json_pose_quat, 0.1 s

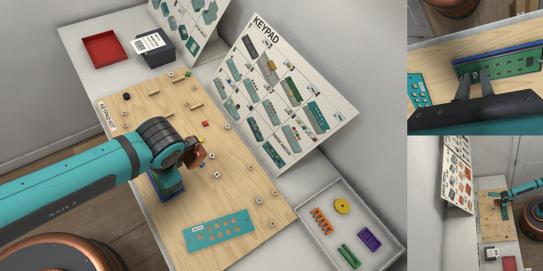R 621 54 57, 0 0 -100, 4 100 0, 22. Camera 549 -165 721, 31 37 -87, 84 -54 7
{"arm": {"position": [0.621, 0.054, 0.057], "rotation": [0.000, -0.019, -1.000, 0.001], "gripper": 0.022}}

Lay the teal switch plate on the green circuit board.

{"arm": {"position": [0.629, 0.031, 0.086], "rotation": [0.000, -0.033, -0.999, 0.001]}}
